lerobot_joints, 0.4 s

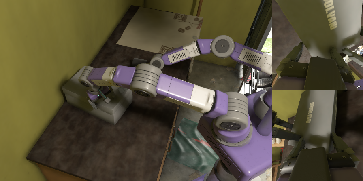R joints -28 89 22 51 -20 14 -5, 523 377 142, 27 71 -65, 74 -58 -33, 94. L joints 49 50 15 62 -12 61 -35, 473 505 137, 12 -25 -96, 2 -97 26, 94. Torso joints 279. Camera -306 718 1082, 60 -30 -74, -45 -90 0
{"right_j1.pos": -28.2, "right_j2.pos": 89.1, "right_j3.pos": 22.3, "right_j4.pos": 51.1, "right_j5.pos": -20.1, "right_j6.pos": 13.8, "right_j7.pos": -5.1, "right_grip.pos": 100, "left_j1.pos": 49.3, "left_j2.pos": 50.0, "left_j3.pos": 14.6, "left_j4.pos": 61.7, "left_j5.pos": -12.0, "left_j6.pos": 60.8, "left_j7.pos": -34.9, "left_grip.pos": 100, "t1.pos": 279.3}

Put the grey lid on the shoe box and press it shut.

{"right_j1.pos": -27.2, "right_j2.pos": 92.2, "right_j3.pos": 24.7, "right_j4.pos": 49.5, "right_j5.pos": -20.8, "right_j6.pos": 12.6, "right_j7.pos": -8.0, "right_grip.pos": 100, "left_j1.pos": 49.9, "left_j2.pos": 52.3, "left_j3.pos": 15.3, "left_j4.pos": 61.3, "left_j5.pos": -11.4, "left_j6.pos": 59.7, "left_j7.pos": -36.7, "left_grip.pos": 100, "t1.pos": 279.2}
